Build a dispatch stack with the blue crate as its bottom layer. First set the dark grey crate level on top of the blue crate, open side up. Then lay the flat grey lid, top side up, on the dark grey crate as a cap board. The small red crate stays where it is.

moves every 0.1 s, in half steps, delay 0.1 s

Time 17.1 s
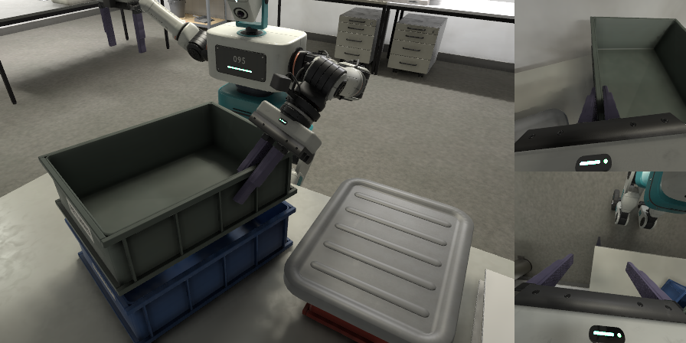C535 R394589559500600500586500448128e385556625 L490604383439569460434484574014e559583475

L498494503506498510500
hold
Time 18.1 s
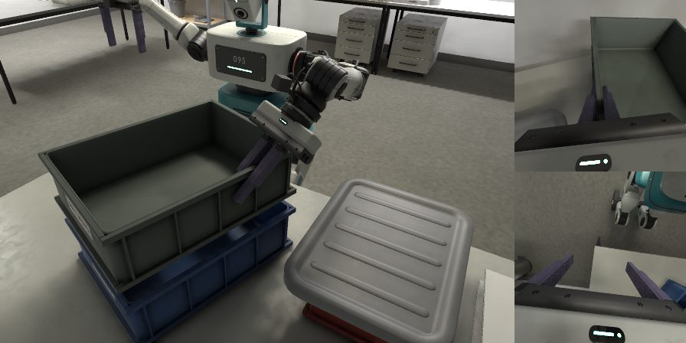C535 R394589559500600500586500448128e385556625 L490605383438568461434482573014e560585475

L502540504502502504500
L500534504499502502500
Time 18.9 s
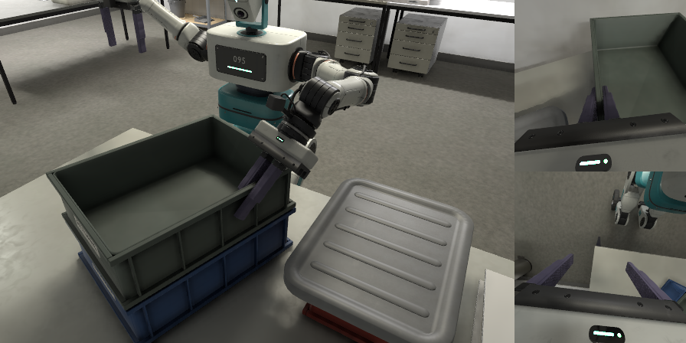C535 R394589559500600500585500448128e385556625 L490614383442569456434491574013e566587475

hold
L502496501505500508500
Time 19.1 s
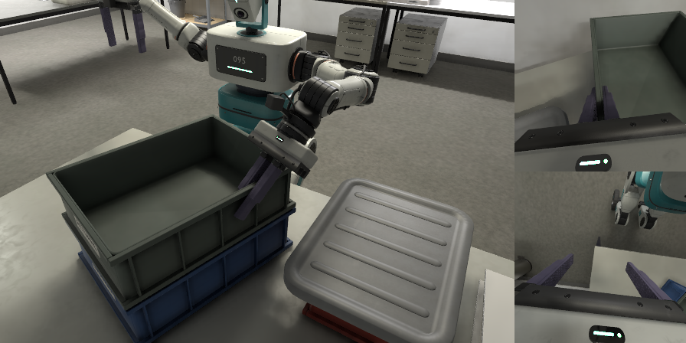C535 R394589559500600500586500448128e385556625 L490614383442569456434492574013e566587475

hold
hold
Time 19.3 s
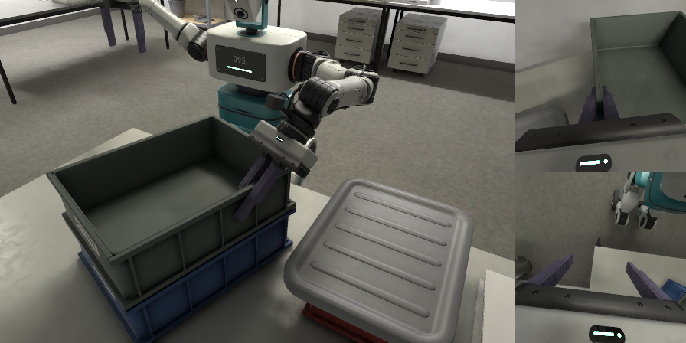C535 R394589559500600500586500448128e385556625 L490614383442569456434491574013e566587475

hold
L502496501503500507500
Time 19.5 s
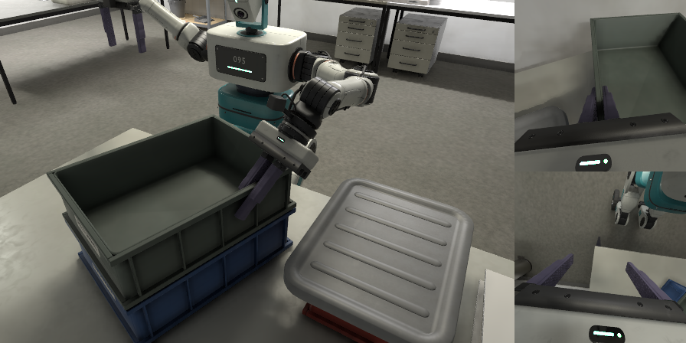C535 R394589559500600500586500448128e385556625 L491614383441569457434491574013e566587475

hold
hold
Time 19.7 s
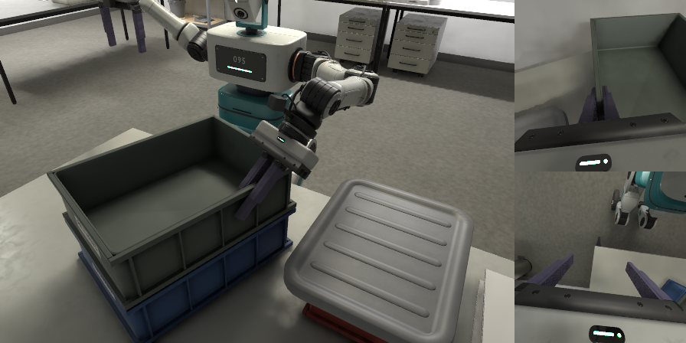C535 R394589559500600500586500448128e385556625 L491614383441568457434490574013e566587475

hold
hold
L499500502498500499540
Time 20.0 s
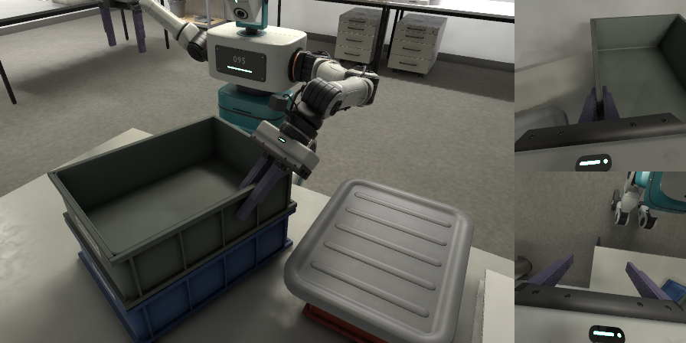C535 R394589559500600500586500448128e385556625 L491614383441568457434490574013e566587475

L499500502498500499540
L497500501502500501540
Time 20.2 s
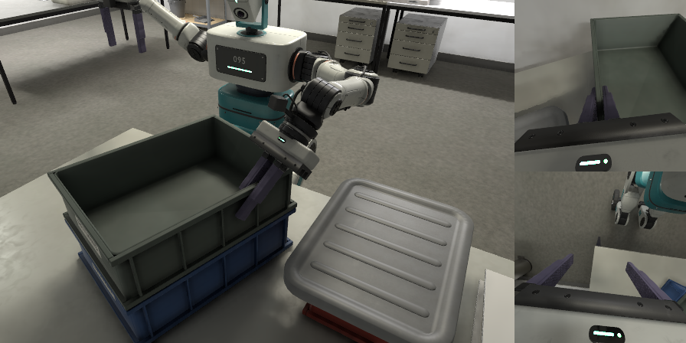C535 R394589559500600500586500448128e385556625 L491614383442568456434491574013e566587475

L497500501502500501540
L500502500502500501530
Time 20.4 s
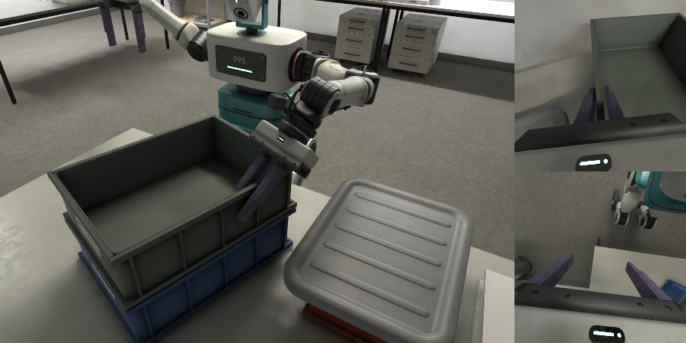C535 R394589559500600500586500448128e385556625 L490613383442568456434491574045e566587475

L502502501
hold
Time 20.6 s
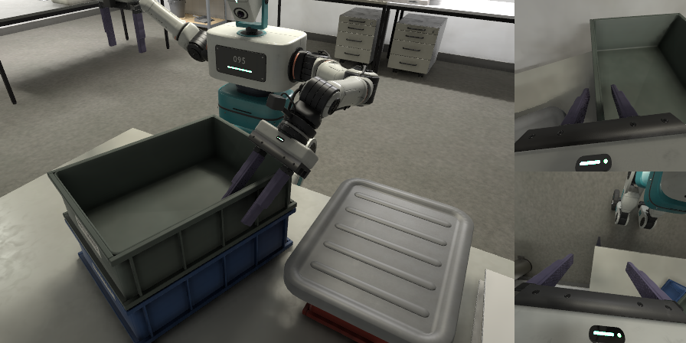C535 R394589559500600500586500448128e385556625 L491614383441568456434491574053e566587475

hold
hold
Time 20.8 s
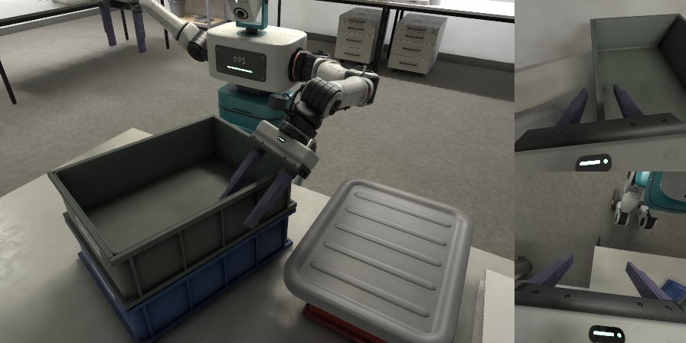C535 R394589559500600500586500448128e385556625 L491614383441568457434490574064e566587475

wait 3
L504496505499500495500
L513486513496500491500
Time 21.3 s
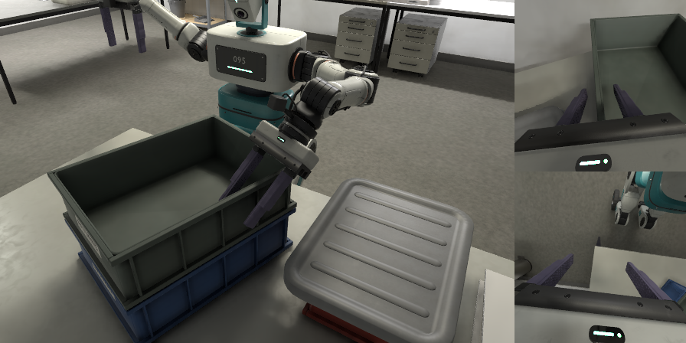C535 R394589559500600500586500448128e385556625 L491614383442569457434491574064e566587475

L525466524497500493500
L538446534
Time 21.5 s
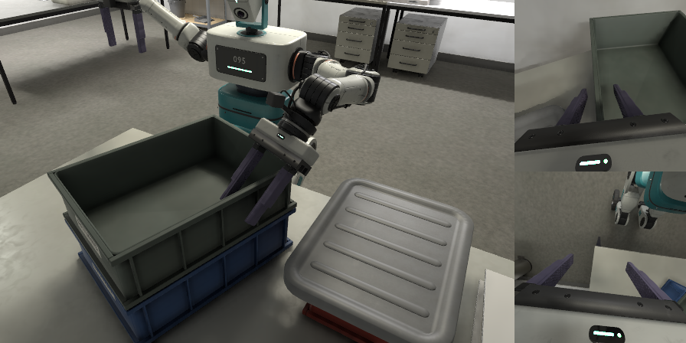C535 R394589559500600500586500448128e385556625 L493612385444570455433494574064e569585477

L548434540
L554428546502500501500
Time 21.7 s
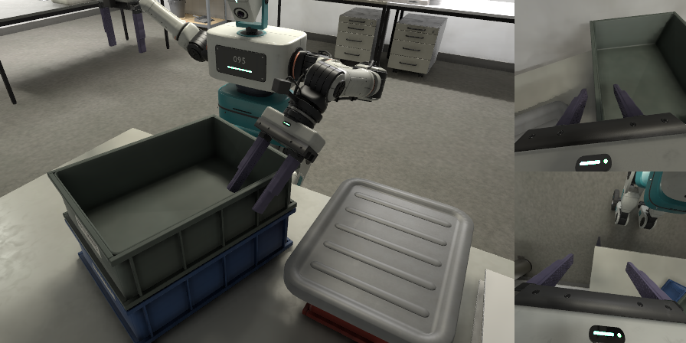C535 R394589559500600500586500448128e385556625 L497605389444570455433495574064e575583479

L567438547505496508500
L580458545508492518500
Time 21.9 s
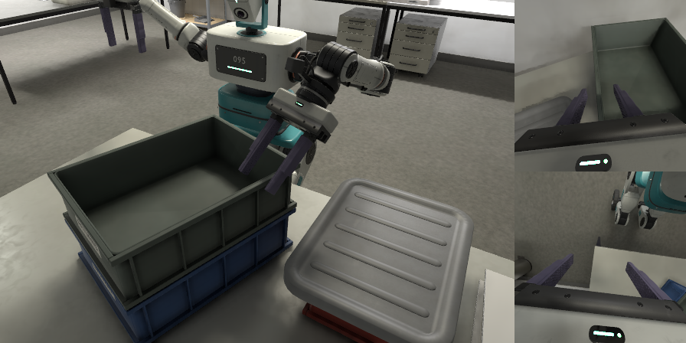C535 R394589559500600500586500448128e385556625 L503597394444569455433494574064e582582482

L591476543511488525500
L596486538513486529500
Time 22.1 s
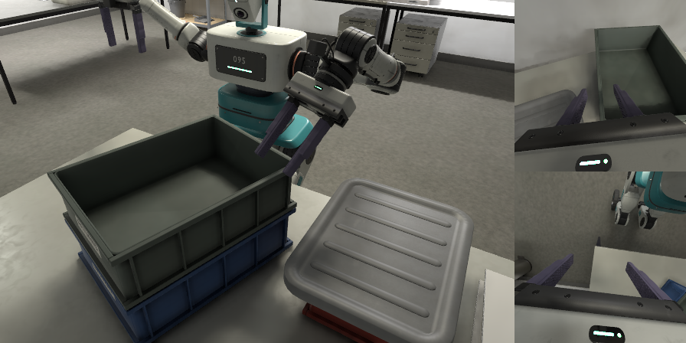C535 R394589559500600500586500448128e385556625 L510594398441567455431489572064e586583484

L597492537514486532500
L599494538516486533500
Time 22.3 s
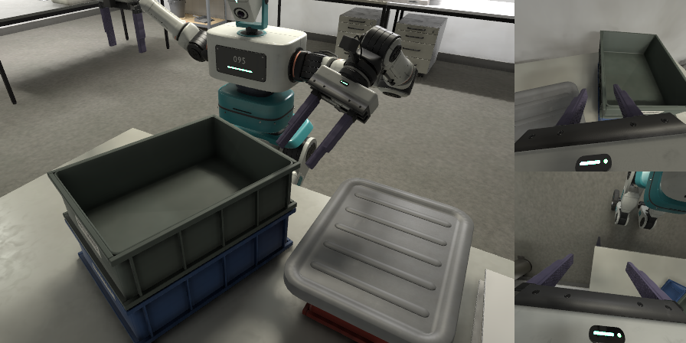C535 R394589559500600500586500448128e385556625 L523592403436561454429475566064e600590492

L599494538516486533500
L597492537514486532500
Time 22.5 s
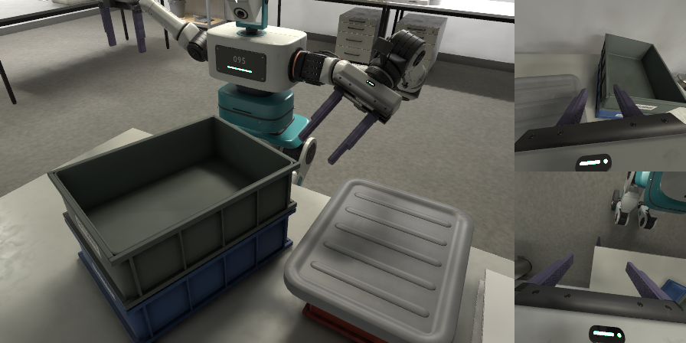C535 R394589559500600500586500448128e385556625 L534591407431556453429463560064e608594499

L598492535514486532500
L600494536514486532500
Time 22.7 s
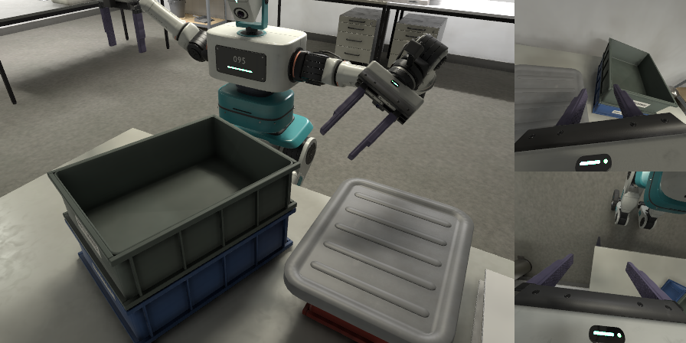C535 R394589559500600500586500448128e385556625 L545590411428549452431452554064e614598506

L600494536512486530500
L598494535511488532500e529536557
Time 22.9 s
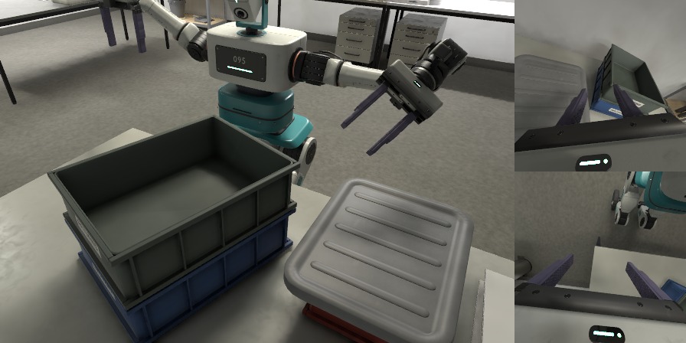C535 R394589559500600500586500448128e385556625 L556590415425543450435441548064e618602513

L599496533510488534500e524540554
L599498533508488533500e519540553
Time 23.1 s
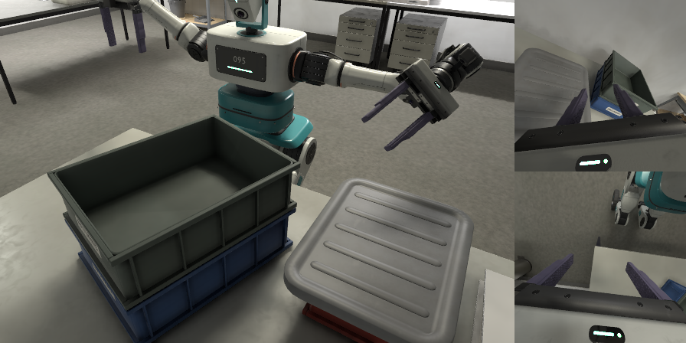C535 R394589559500600500585500448128e385557625 L567589419422535448441431542064e621607519

L599500533506488534500
L597500532506488534500
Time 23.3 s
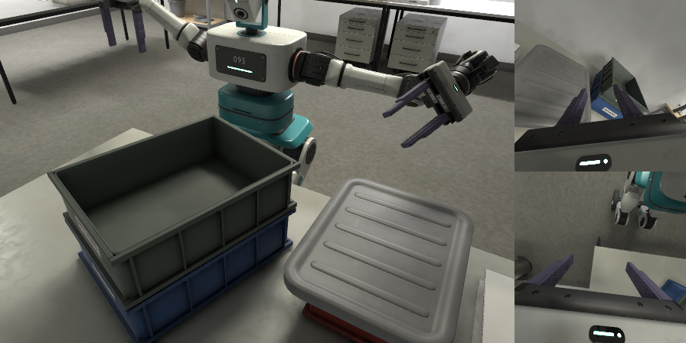C535 R394589559500600500586500448128e385556625 L578589422421526445448423537064e623611525

L597502532506488534500
L597502532503488534500
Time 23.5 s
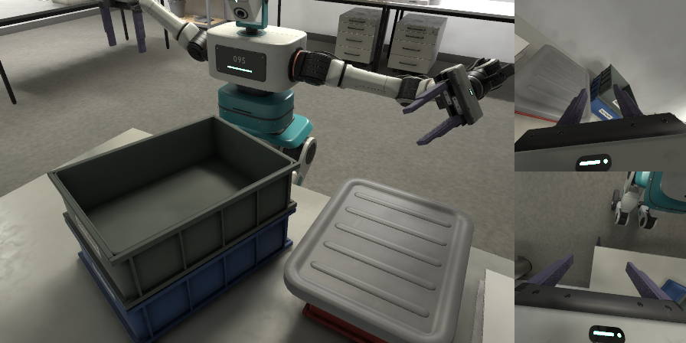C535 R394589559500600500586500448128e385556625 L586589425421519442455418534064e624612528

L587520531504490533500e501538538
L566550530511490528500e499542541
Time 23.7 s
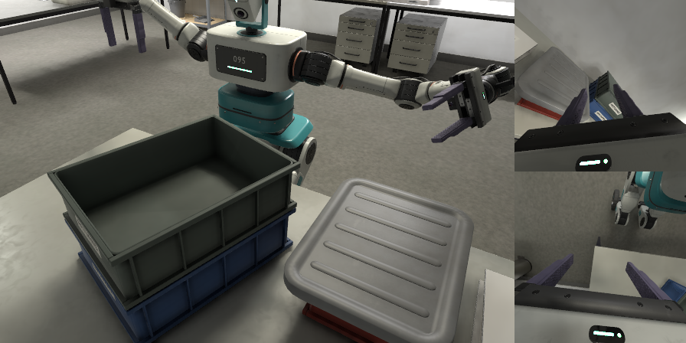C535 R394589559500600500585500448128e385556625 L599589430422507438467411531064e624618534

L537578520516492521500e496542542
L509596505519494516500e494538534
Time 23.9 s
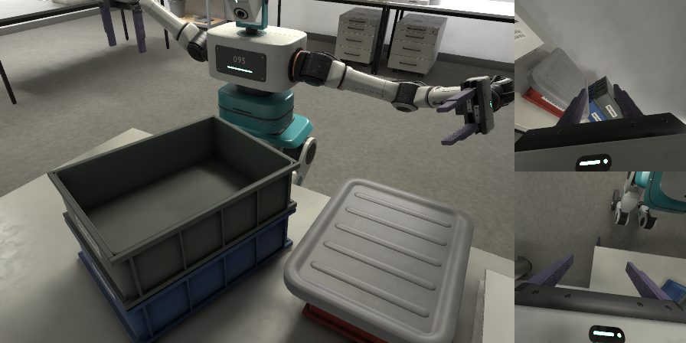C535 R394589559500600500586500448128e385557625 L605594432423503436473407527064e624621537

L490602485520494514500
L483598466519490518500
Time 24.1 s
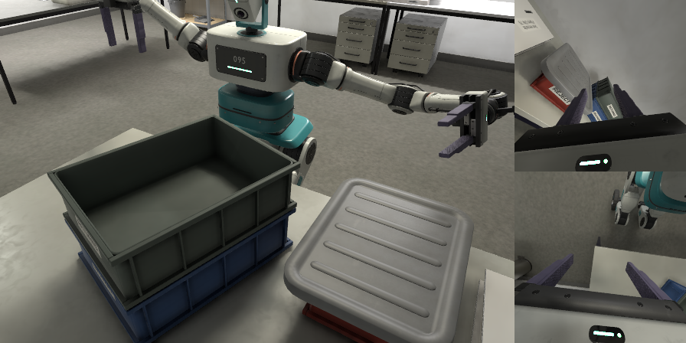C535 R394589559500600500586500448128e385556625 L606604433425503434479404520064e624625541

L481590454520490521500
L483580450517490522500
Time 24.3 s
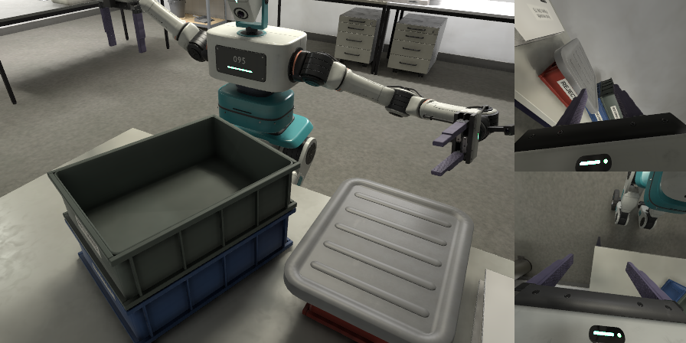C535 R394589559500600500586500448128e385556625 L603618428427502431487401511064e622629541

L486564457515490518500e488524486
L490544471511492513500
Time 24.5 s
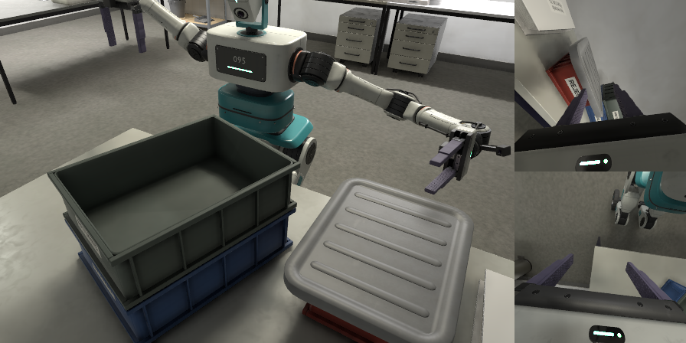C535 R394589559500600500586500448128e385556625 L602626423429500429495400504064e621632540

L496526484506496506500
L500512493503498502500
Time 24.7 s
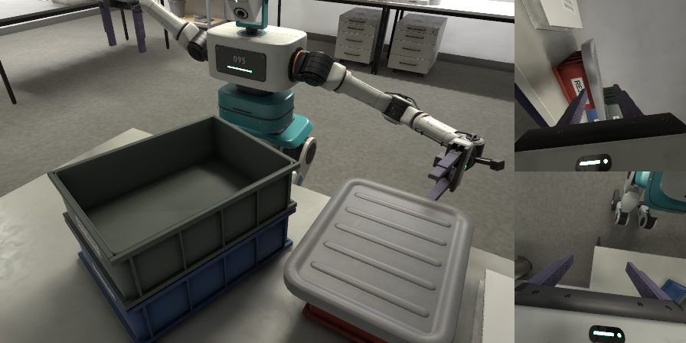C535 R394589559500600500586500448128e385556625 L601630420431500427500400501064e620633539

L498502499
hold
